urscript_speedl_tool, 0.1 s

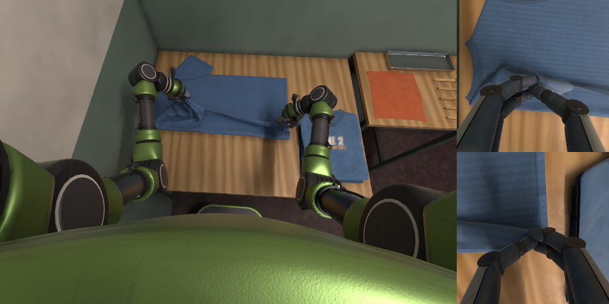R 264 847 447, 0 100 6, 100 0 -6, 0, tips 0 -2 140, 12 2 143, -12 6 144. L -209 775 539, 2 95 30, 100 0 -5, 0, tips 0 3 141, 12 -3 144, -12 -4 144. Base. Camera 913, 0 94 35, 100 0 0

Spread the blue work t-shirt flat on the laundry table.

speedl(in_tool([-0.055, 0.009, -0.027, 0.01, 0.06, 0.01]), a=5) # right
rq_move(255) # right
set_thumb([0.000, 0.000, 0.000]) # right
set_index([0.000, 0.000, 0.000]) # right
set_middle([0.000, 0.000, 0.000]) # right
speedl(in_tool([-0.111, 0.003, -0.113, 0.00, -0.07, 0.00]), a=5) # left
rq_move(255) # left
set_thumb([0.000, 0.000, 0.000]) # left
set_index([0.000, 0.000, 0.000]) # left
set_middle([0.000, 0.000, 0.000]) # left
set_base([0.000, 0.000, 0.00])
